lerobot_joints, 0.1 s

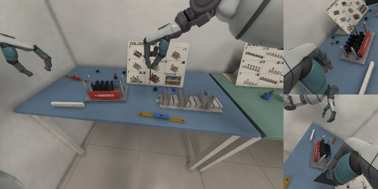R joints 141 29 -87 101 120 -55 -24, 657 142 238, 2 14 -99, -5 99 14, 0, tips 21 51 152, 25 66 154, 9 56 78. L joints 21 66 63 110 88 -104 -12, 470 661 206, 0 0 -100, -97 26 0, 50, tips 22 -23 153, 30 -93 154, 6 -93 154. Torso joints 277. Camera 258 31 414, 71 28 -65, 37 -93 0
{"right_j1.pos": 141.0, "right_j2.pos": 28.8, "right_j3.pos": -86.8, "right_j4.pos": 100.8, "right_j5.pos": 119.9, "right_j6.pos": -55.1, "right_j7.pos": -23.9, "right_grip.pos": 0, "right_thumb_x.pos": 20.7, "right_thumb_y.pos": 51.2, "right_thumb_z.pos": 152.2, "right_index_x.pos": 24.9, "right_index_y.pos": 66.0, "right_index_z.pos": 154.4, "right_middle_x.pos": 8.8, "right_middle_y.pos": 56.2, "right_middle_z.pos": 78.4, "left_j1.pos": 21.4, "left_j2.pos": 65.8, "left_j3.pos": 62.6, "left_j4.pos": 109.7, "left_j5.pos": 87.9, "left_j6.pos": -103.5, "left_j7.pos": -12.1, "left_grip.pos": 42, "left_thumb_x.pos": 21.7, "left_thumb_y.pos": -22.7, "left_thumb_z.pos": 153.1, "left_index_x.pos": 29.6, "left_index_y.pos": -92.8, "left_index_z.pos": 154.4, "left_middle_x.pos": 6.0, "left_middle_y.pos": -93.5, "left_middle_z.pos": 154.3, "t1.pos": 276.5}

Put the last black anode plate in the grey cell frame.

{"right_j1.pos": 140.4, "right_j2.pos": 24.5, "right_j3.pos": -87.3, "right_j4.pos": 99.6, "right_j5.pos": 117.9, "right_j6.pos": -52.8, "right_j7.pos": -22.3, "right_grip.pos": 0, "right_thumb_x.pos": 25.8, "right_thumb_y.pos": 80.3, "right_thumb_z.pos": 139.0, "right_index_x.pos": 31.3, "right_index_y.pos": 35.8, "right_index_z.pos": 138.8, "right_middle_x.pos": 8.8, "right_middle_y.pos": 56.3, "right_middle_z.pos": 78.4, "left_j1.pos": 21.1, "left_j2.pos": 65.1, "left_j3.pos": 62.2, "left_j4.pos": 110.0, "left_j5.pos": 87.4, "left_j6.pos": -103.1, "left_j7.pos": -12.4, "left_grip.pos": 42, "left_thumb_x.pos": 21.7, "left_thumb_y.pos": -22.5, "left_thumb_z.pos": 153.4, "left_index_x.pos": 29.6, "left_index_y.pos": -92.2, "left_index_z.pos": 154.8, "left_middle_x.pos": 5.9, "left_middle_y.pos": -93.4, "left_middle_z.pos": 154.0, "t1.pos": 284.8}
